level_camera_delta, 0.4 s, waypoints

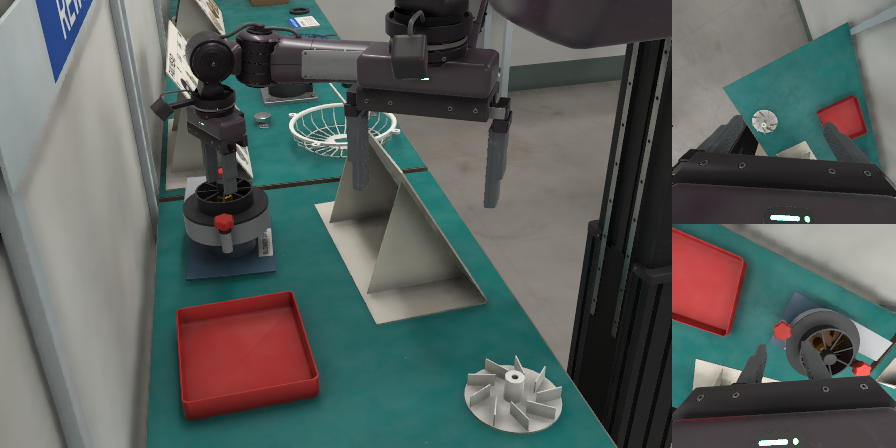R -212 544 1094, -3 100 -1, -63 -1 78, 46. L 68 306 595, 0 100 0, -94 0 34, 110. Base. Camera 1514, -2 50 86, 100 4 0

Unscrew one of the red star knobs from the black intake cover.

R501542497501505496500 L500500500 B500500500
